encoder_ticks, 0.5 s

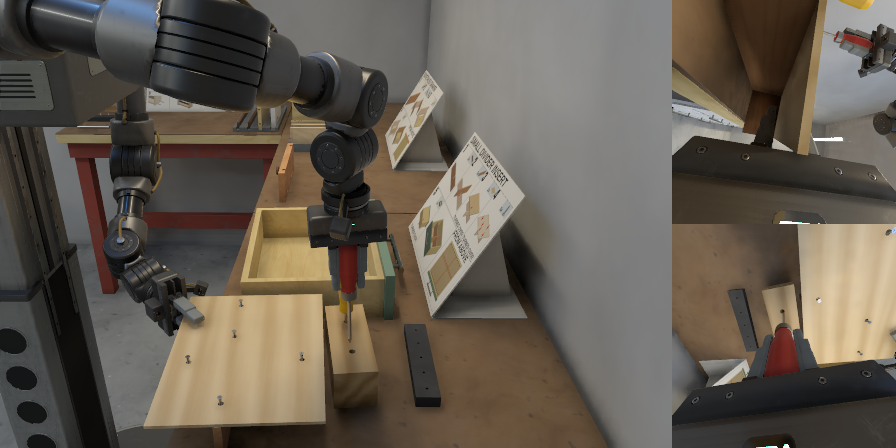R joints 85 33 -106 93 -69 -5 51, 537 -250 1027, 3 4 -100, -99 -14 -4, 27. L joints -3 -1 -80 63 37 24 -78, 272 -173 887, 68 -73 0, 0 0 100, 22. Torso joints 940. Base. Camera 531 -995 1469, -1 91 -42, 100 2 0
3018,2423,840,3106,1265,1986,2630,27,2009,2033,1134,2765,2465,2318,1164,22,940,0,0,2048

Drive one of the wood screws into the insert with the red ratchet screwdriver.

3066,2391,795,3304,1262,1963,2329,0,2009,2033,1134,2767,2465,2316,1164,22,940,0,0,2048
